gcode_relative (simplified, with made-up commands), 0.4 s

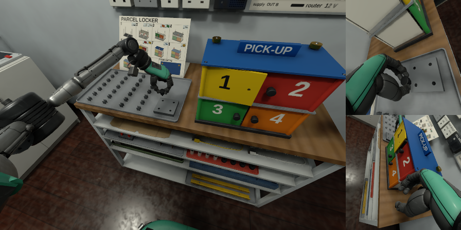R 452 -400 283, 0 1 -100, 50 87 1, 25, tips 15 27 125, 24 67 126, 6 67 125, -10 41 66, -21 39 60. L 615 217 85, 8 7 -99, -37 93 4, 15, tips 15 -32 124, 24 -62 125, 6 -63 125, -10 -42 57, -22 -41 51. Base. Head 15 40. Camera 142 22 480, 64 20 -74, 26 -96 -4

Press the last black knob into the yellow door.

T1 G91 G1 X0.0 Y0.0 Z0.0 A0.0 B0.0 C0.0 S24.6
T2 G91 G1 X-47.1 Y-22.8 Z17.7 A9.3 B-8.8 C-9.4 S0.4
